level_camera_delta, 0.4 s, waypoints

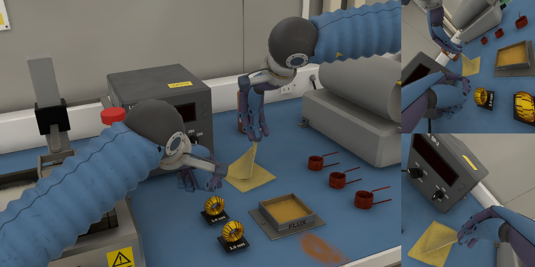R 99 374 772, 0 100 0, -39 0 92, 0, tips 14 38 143, 24 45 143, 6 45 142, -10 42 138. L -26 438 615, 2 100 7, -34 7 -94, 0, tips 35 -90 107, 29 -118 142, 6 -31 68, -9 -29 62. Camera 463, -2 43 90, 100 5 0

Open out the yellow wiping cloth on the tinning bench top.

R469501495500504500500t502516497i497490495m501496497r500501500 L499500500t500500500i500501500m500501500r500500500
